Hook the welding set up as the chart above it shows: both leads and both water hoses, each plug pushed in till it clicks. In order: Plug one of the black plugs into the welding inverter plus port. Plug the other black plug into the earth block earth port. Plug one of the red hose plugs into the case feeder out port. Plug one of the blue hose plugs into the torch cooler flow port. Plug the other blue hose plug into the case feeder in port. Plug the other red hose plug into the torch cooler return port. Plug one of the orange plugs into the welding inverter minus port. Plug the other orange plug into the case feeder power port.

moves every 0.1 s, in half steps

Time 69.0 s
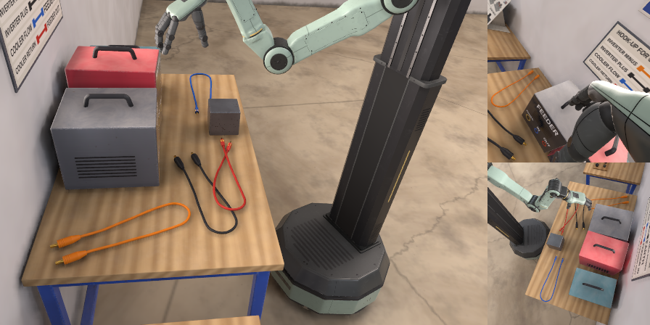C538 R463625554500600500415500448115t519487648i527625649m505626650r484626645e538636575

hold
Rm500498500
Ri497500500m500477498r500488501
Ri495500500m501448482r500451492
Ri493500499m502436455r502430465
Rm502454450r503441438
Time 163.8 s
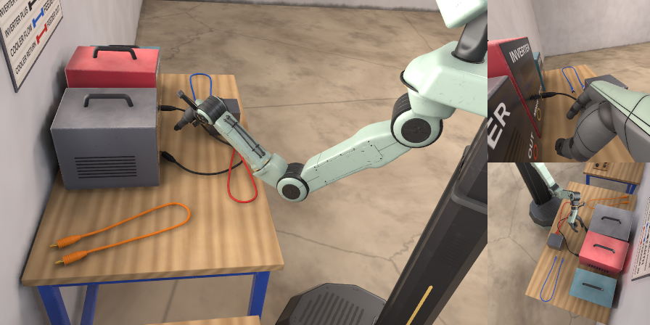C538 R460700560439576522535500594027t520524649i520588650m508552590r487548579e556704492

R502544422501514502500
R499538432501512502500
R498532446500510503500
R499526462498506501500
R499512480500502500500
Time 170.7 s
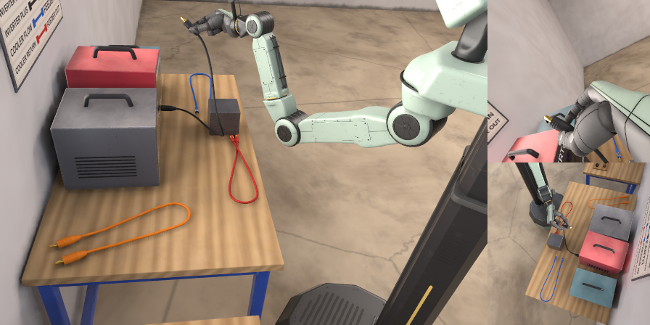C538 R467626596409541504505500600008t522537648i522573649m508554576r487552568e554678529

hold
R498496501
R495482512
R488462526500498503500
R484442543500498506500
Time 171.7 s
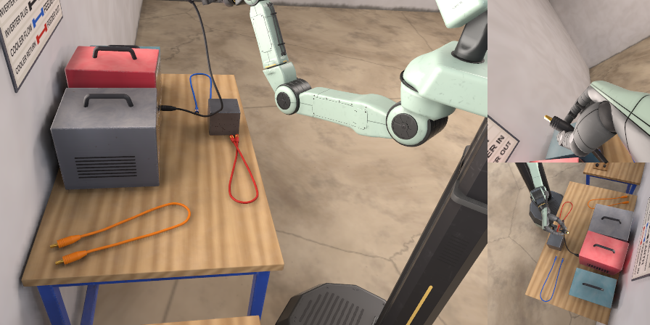C538 R460603614406534502502500600008t522537648i522573649m508554576r487552568e552653542

R502440554501498507500
R508446552501498507500
R511450546501500507500
R514456544499500508500
R516462539499500508500
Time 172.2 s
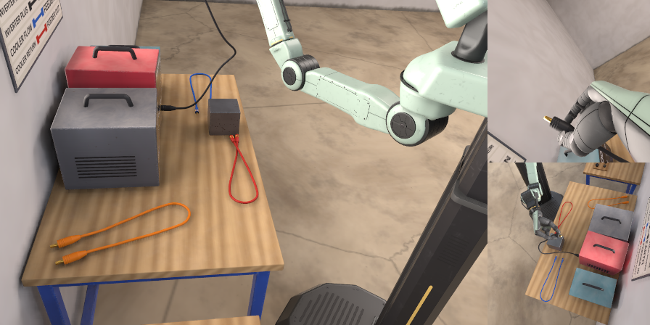C538 R462588628404528499499501600008t521537648i522573649m508554576r487552568e556637549

R519470537501500507500
R523478533501498507500
R526484530501498507500
R528490526500498506500
R531494524500498506500
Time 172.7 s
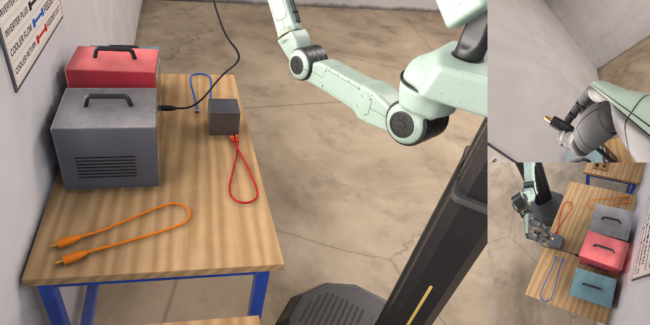C538 R468583637402522497497500600008t522537648i522573649m508554576r487552568e561631554

R537498521
R542500522501498502500
R548500522501496502500
R554504522500496503500
R559506523
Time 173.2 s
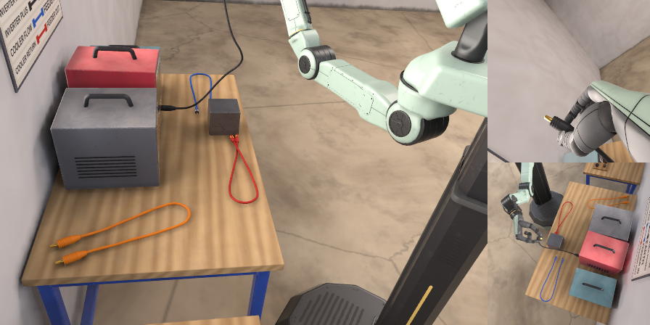C538 R480583643402519495495500600008t522537648i522573649m508554576r487552568e570633558

R563508525498496501500
R569508522
R574512521501496502500
R571516518501496502500
R564520513
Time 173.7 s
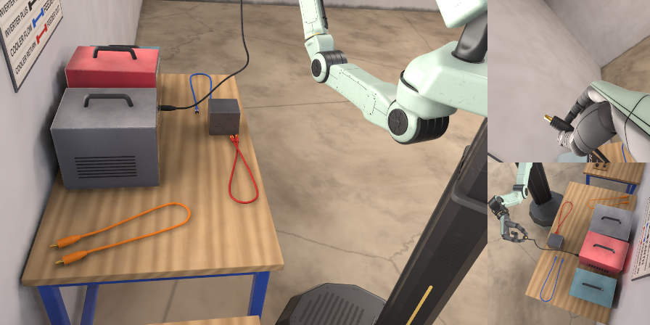C538 R498586648402518493492500600008t522537648i522573649m508554576r487552568e582638563

R552516508500498500500
R535514504
R517508501500498500500
R506502500
hold
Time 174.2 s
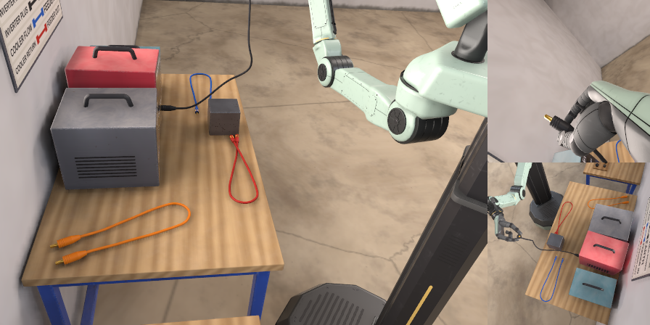C538 R508589650402517491491500600008t522537648i522573649m508554576r487552568e587642565

hold
hold
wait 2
R502498499
hold
hold
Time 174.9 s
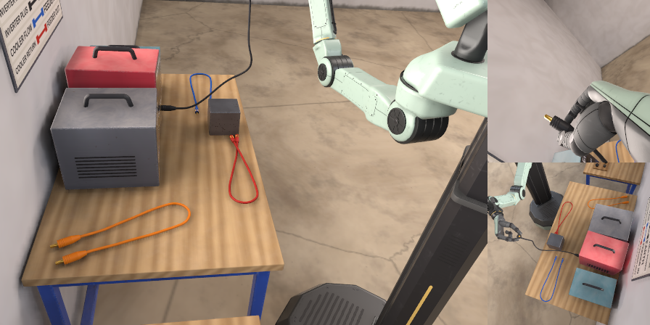C538 R508589650402517491491500600008t522537648i522573649m508554576r487552568e587642565

hold
R499498498
R502502499
R510520497500500497500
R519542494501498492500
R530568492501496486500
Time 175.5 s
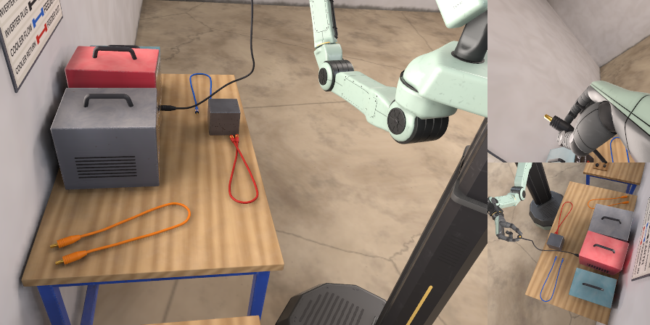C538 R511596649403522490490500600008t522537648i522573649m508554576r487552568e588645565

R539586490503496485500
R541592489503498482500
R536590487503496482500
R534588487503496482500
R533586490501496480500
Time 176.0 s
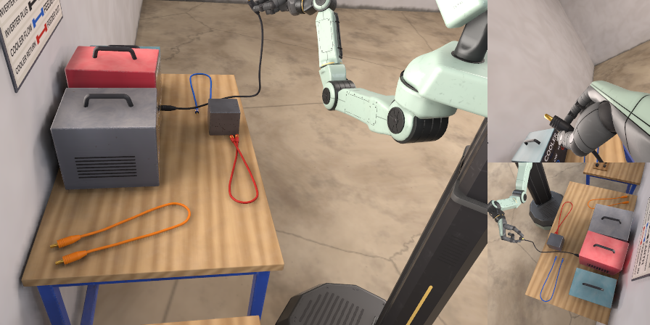C538 R522622646408538489488499599008t522537648i522573649m508554576r487552568e595662561

R531582490501496480500
R525578489501496483500
R519578486501496483500
R517578483503496482500
R516576481503496479500
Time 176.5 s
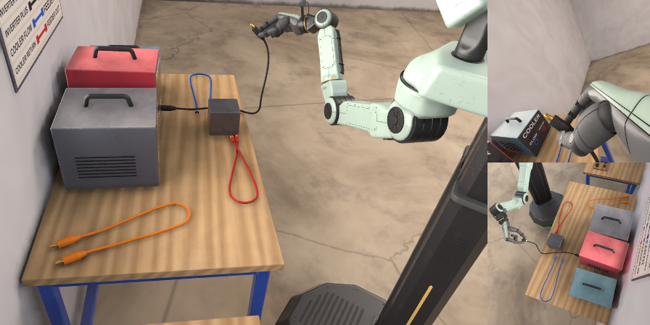C538 R528645642416553488485499599008t522537648i522573649m508554576r487552568e598674557

R511572482502498477500
R508568482502502475500
R506568482501504470500
R503566482502502469500
R503564485504502470500
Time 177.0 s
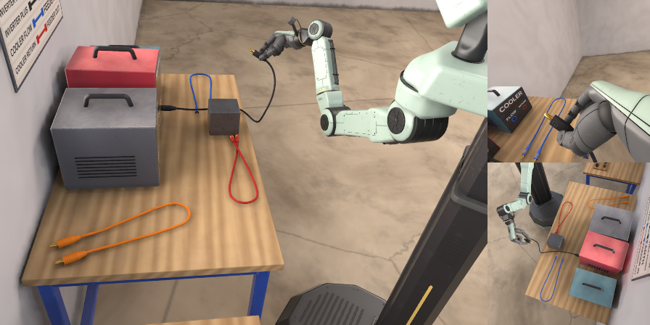C538 R531666637432573490487501599008t523537648i522573649m508554576r487552568e595682551

R501564486501504470500
R500562484501504470500
R498562483504504470500
R500562482504504470500
R499560480502504469500
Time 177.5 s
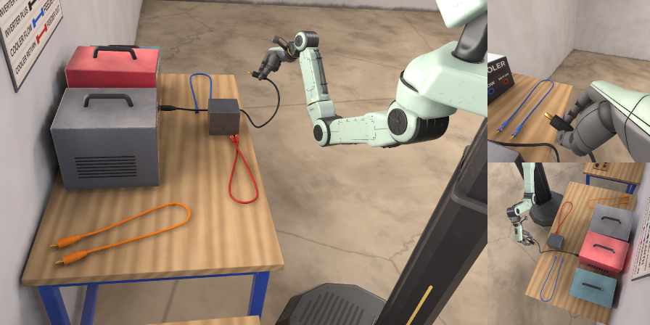C538 R532684633454589495492502600008t523537648i522573649m508554576r487552568e590688545

R499558480501504470500
R499556477501502470500
R500554476504502470500
R501552473504504470500
R497552469501504470500t500514496i501486496
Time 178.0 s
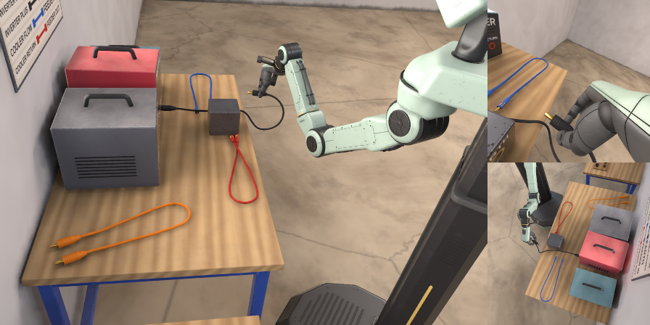C538 R533700626480598498496502600008t523537648i522573649m508554576r487552568e583694537

R491548455501504470500t500516495i502484495
R487546442504504470500t501517495i503483494
R485542436503504473500t501518495i503482494
R483536438502502477500
R485524449501502480500
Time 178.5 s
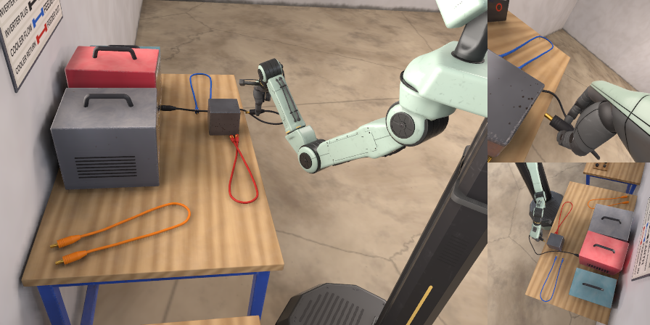C538 R531712611505600500500500600007t522537648i521573649m508554576r487552568e577701524

R490516464500502484500
R494508481
Rt502512497i502489497
Rt502507498i501494498r500500499
hold
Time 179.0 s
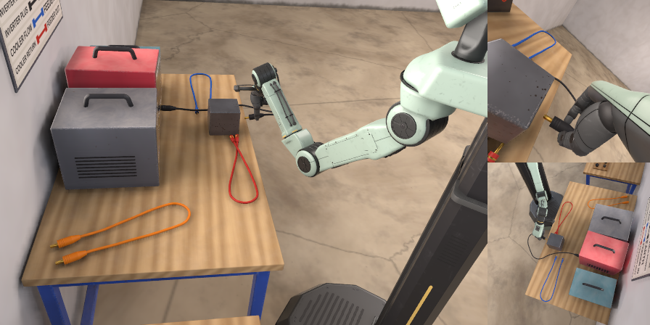C538 R530713607509600500500500600008t521536648i522573649m508554576r487552567e575702521

hold
hold
hold
Rt498503500i500498500r500500501
Rt498504499i500497499
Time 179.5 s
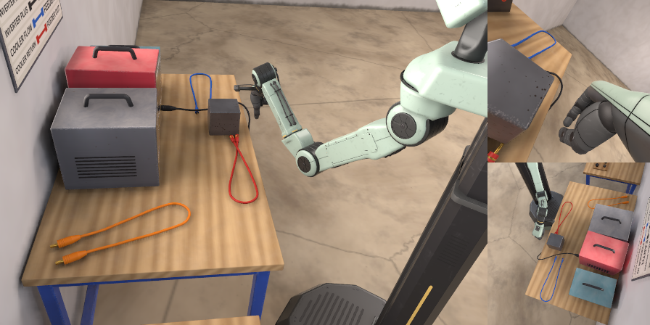C538 R530713607510600500500500600000t522544646i522567647m508554576r487552567e575702521

Rt497494502i498507503m500498514r500496513
Rt498497502i499504503
Rt499498502
Rt500503501i501496500
Rt500505500i501495500
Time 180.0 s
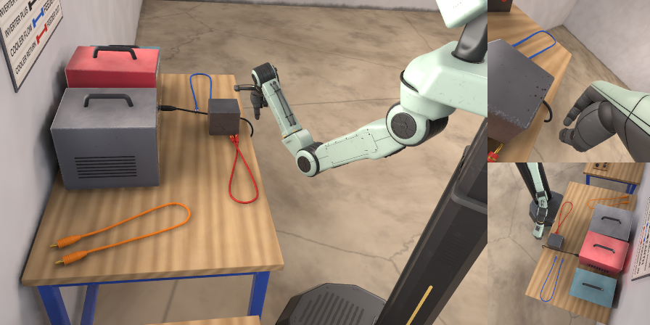C538 R530713607509600500500500600000t520543649i522569650m508552589r487548580e575702521

Rt500505500i501495500
Rt500505500i500495500
Rt500504500i500496500
Rt500502500
Rt501507497i502491497m500500499r500500499
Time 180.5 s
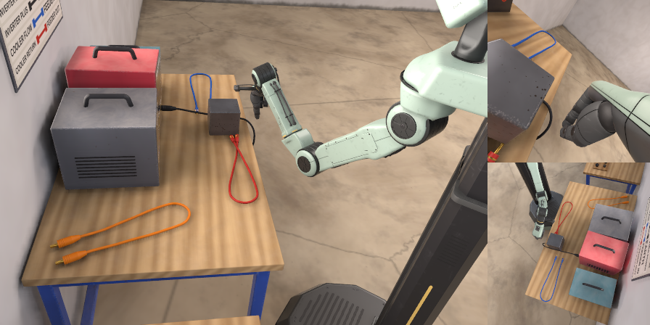C538 R530713607510600500500500600000t520548649i522564651m508552589r487548580e575702521

Rt501516495i503483494m500499496r500500496
Rt502521492i504478491
Rm500500496r500500496
Rm500500496r500500497
Rm500500496r500500497
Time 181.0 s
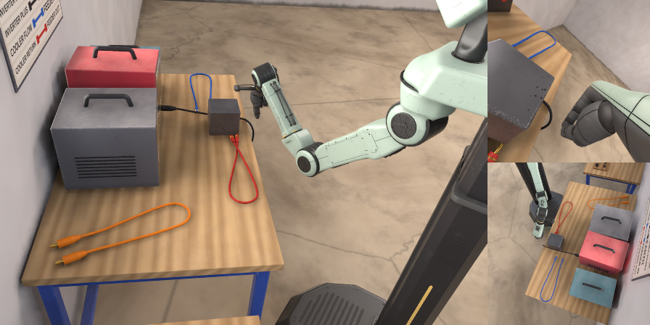C538 R530713607510600500500500600000t519549648i522562650m508552583r487548574e575702521

Rm500500496r500501497
Rm500500496r500501497
Rm500500496r500501497
Rr500501497
Rm500501498
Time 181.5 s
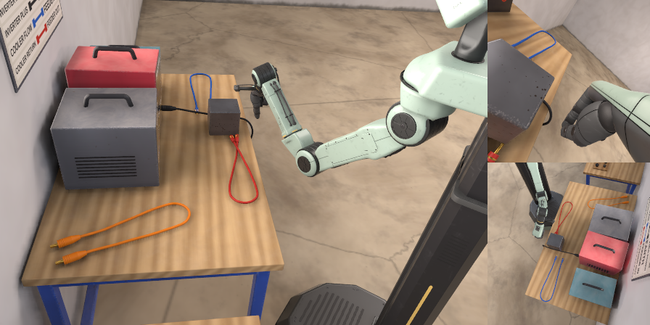C538 R530713607510600500500500600000t519549648i522562650m508552578r487550569e575702521

Rr500501498
Rm500502498r500502499
Rr500502499
hold
hold
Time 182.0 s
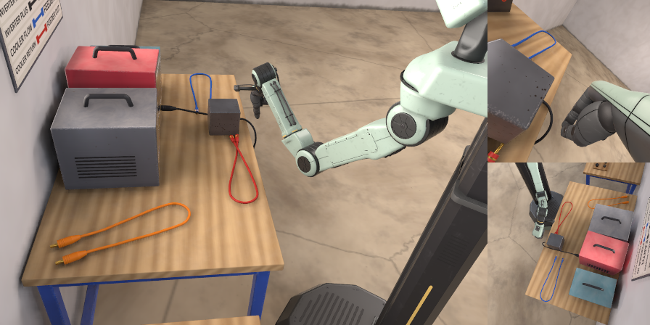C538 R530713607510600500500500600000t519549648i522562650m508554576r487552568e575702521

hold
hold
hold
hold
hold
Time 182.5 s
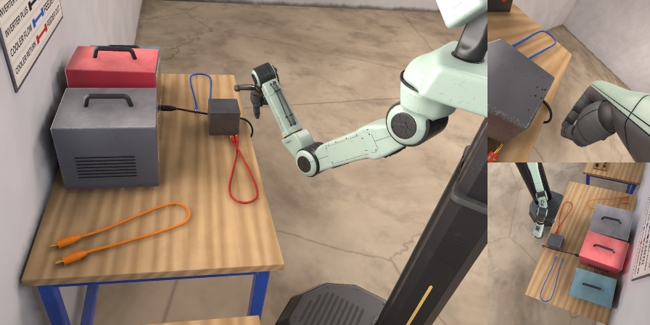C538 R530713607510600500500500600000t519549648i522562650m508554575r487552568e575702521

hold
hold
hold
hold
hold
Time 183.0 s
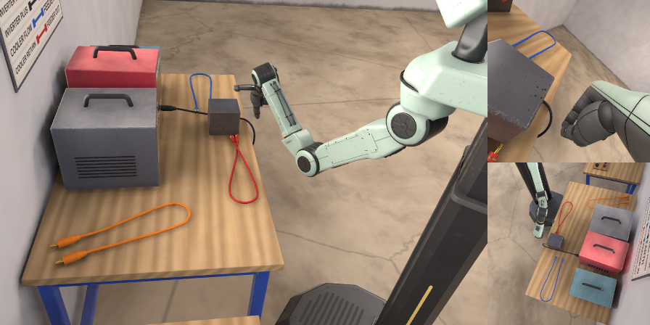C538 R530713607509600500500500600000t519549648i522562650m508554575r487552568e575702521

hold
hold
hold
hold
hold
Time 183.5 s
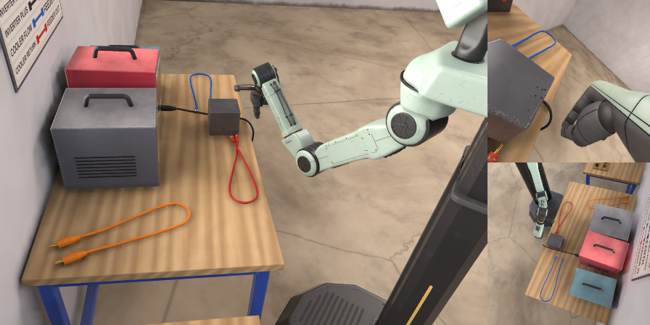C538 R530713607509600500500500600000t519549648i522562650m508554575r487552568e575702521

hold
hold
hold
hold
hold
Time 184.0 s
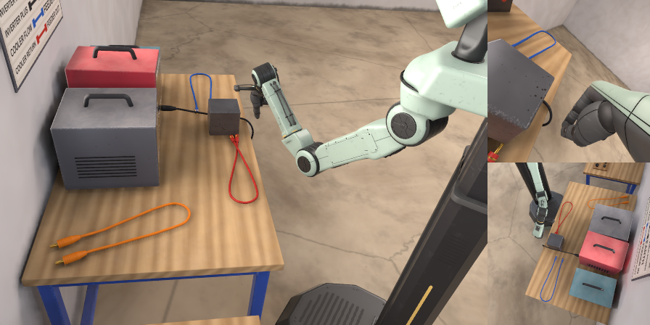C538 R530713607509600500500500600000t519549648i522562650m508554575r487552568e575702521

hold
hold
hold
hold
hold
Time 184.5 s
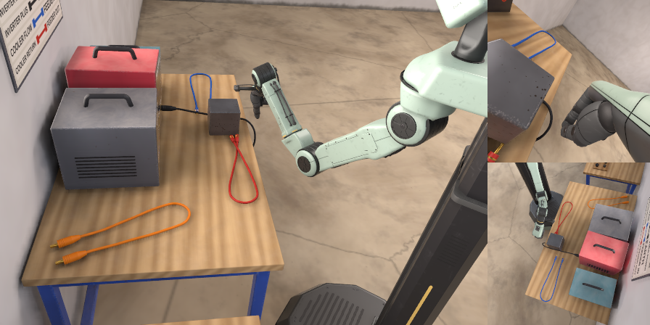C538 R530713607509600500500500600000t519549648i522562650m508554575r487552568e575702521

hold
hold
hold
hold
hold
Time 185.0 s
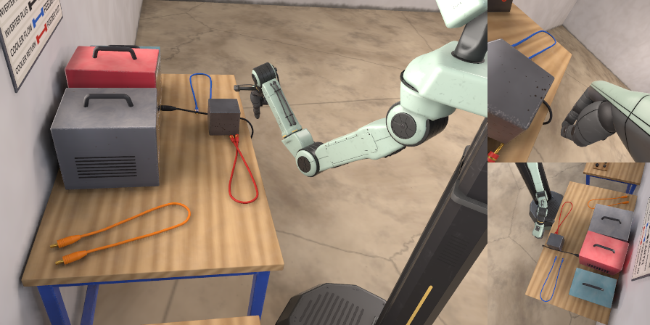C538 R530713607509600500500500600000t519549648i522562650m508554575r487552568e575702521

hold
hold
hold
hold
hold
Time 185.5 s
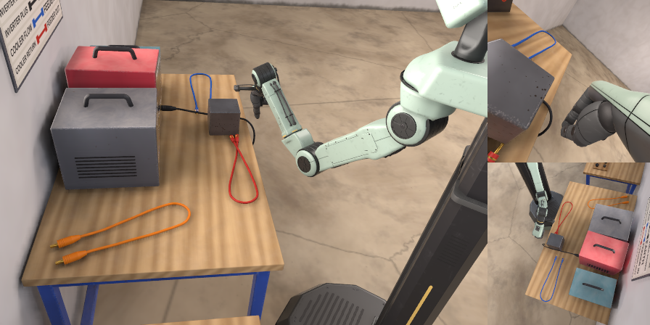C538 R530713607510600500500500600000t519549648i522562650m508554575r487552568e575702521

hold
hold
hold
hold
hold
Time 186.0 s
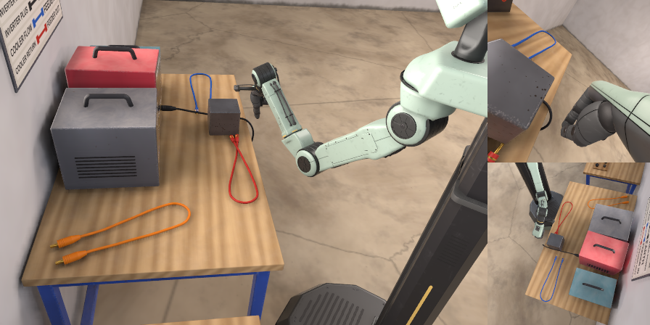C538 R530713607510600500500500600000t519549648i522562650m508554575r487552568e575702521

hold
hold
hold
hold
hold
